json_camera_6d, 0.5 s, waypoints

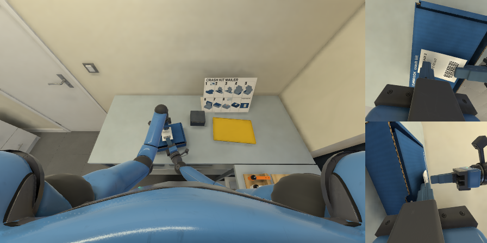R -104 130 870, -41 -66 63, -4 -67 -74, 0. L -125 50 907, 0 51 86, 22 84 -50, 0. Base. Head 0 58. Camera 904, 0 -53 -85
{"right": {"position": [-0.104, 0.130, 0.870], "rotation": [-0.909, 0.334, -0.250, -0.044, -0.673, -0.738], "gripper": 0.000}, "left": {"position": [-0.125, 0.050, 0.907], "rotation": [0.976, -0.184, 0.112, 0.216, 0.838, -0.501], "gripper": 0.000}, "base": [0.000, 0.000, 0.000], "head": [0.000, 1.013]}

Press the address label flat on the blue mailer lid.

{"right": {"position": [-0.104, 0.130, 0.869], "rotation": [-0.909, 0.334, -0.249, -0.045, -0.673, -0.738], "gripper": 0.000}, "left": {"position": [-0.124, 0.058, 0.919], "rotation": [0.976, -0.185, 0.112, 0.216, 0.838, -0.501], "gripper": 0.000}, "base": [0.000, 0.000, 0.000], "head": [0.010, 1.011]}
